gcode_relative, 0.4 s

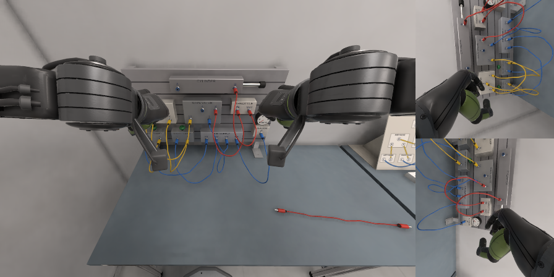R 419 -194 1233, 41 -58 -71, 82 57 0, 13, tips 17 27 107, 17 67 108, 6 44 74, -10 40 66, -21 39 59. L 419 172 1223, 41 58 -71, -82 57 0, 12, tips 18 -28 107, 17 -66 108, 7 -43 74, -10 -40 66, -21 -39 60. Base. Head 0 40. Camera 108 3 1441, 76 0 -65, 0 -100 0

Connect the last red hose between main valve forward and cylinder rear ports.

T1 G91 G1 X-0.3 Y-0.9 Z0.0 A-0.2 B0.0 C0.0 S13.4
T2 G91 G1 X-0.3 Y-0.9 Z0.2 A-0.2 B0.0 C0.0 S11.9
M100 (base) -11.0 -43.9 0.0
